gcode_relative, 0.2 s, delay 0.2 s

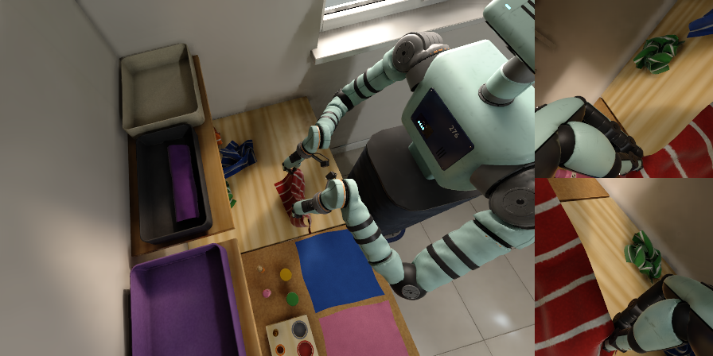R 443 -123 98, -2 0 -100, 100 4 -2, 0, tips 12 30 106, 18 42 105, 4 42 107. L 467 64 172, 0 0 -100, -100 9 0, 0, tips 12 -33 105, 18 -38 104, 3 -41 105. Base. Camera 575 254 955, -4 -40 -92, -97 24 -7

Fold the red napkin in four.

T1 G91 G1 X6.0 Y-9.4 Z18.7
